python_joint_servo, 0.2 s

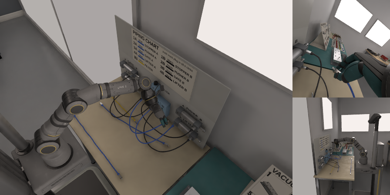R joints 18 35 3 67 -54 76 116, 535 -286 241, 20 -28 -94, -40 -90 18, 8, tips 13 28 105, 19 48 106, 4 50 105. Torso joints 567. Base. Camera 108 -642 1058, 43 50 -75, 76 -65 1
arm.servo_j([0.315, 0.604, 0.058, 1.174, -0.936, 1.320, 2.030])
arm.gripper.move(0.008)
arm.move_thumb(0.013, 0.028, 0.105)
arm.move_index(0.019, 0.048, 0.106)
arm.move_middle(0.004, 0.050, 0.105)
torso.move(0.567)
base.move(0.000, 0.000, 0.000)

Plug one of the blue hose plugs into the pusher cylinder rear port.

arm.servo_j([0.302, 0.619, 0.070, 1.208, -1.001, 1.170, 1.965])
arm.gripper.move(0.000)
arm.move_thumb(0.018, 0.054, 0.094)
arm.move_index(0.017, 0.032, 0.098)
arm.move_middle(0.004, 0.042, 0.102)
